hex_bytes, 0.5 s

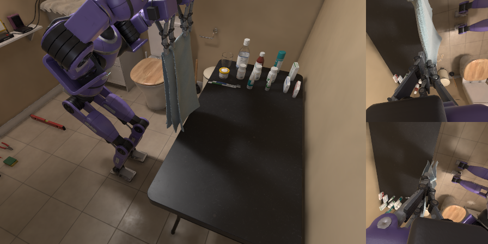R -56 359 726, 14 99 -6, -92 15 37, 0. L 12 358 879, 12 99 -4, -92 13 37, 2. Camera 833, 0 72 69, 100 0 0

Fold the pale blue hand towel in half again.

7FE8E77CF8A87F480DFFF7F59307E28F781B809FFF
